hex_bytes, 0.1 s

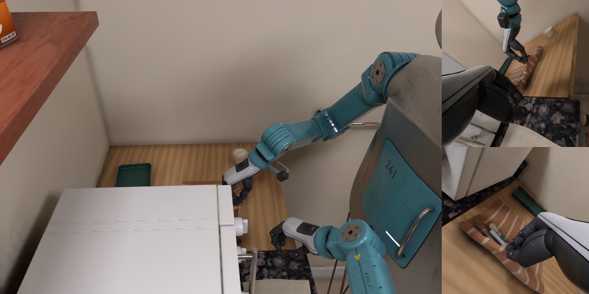R 47 732 723, 1 100 0, -100 1 -5, 0, tips 13 40 123, 20 50 125, 4 50 123. L 160 704 535, -18 97 17, 72 25 -65, 18, tips 15 -31 125, 21 -63 126, 4 -63 125. Base. Camera 1704, 0 60 80, 100 0 0

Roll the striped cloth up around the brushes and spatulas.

7FC7E77F1800800800FE8800800800800800800800800800800800800800800800D03800800800800800800800800800800800800
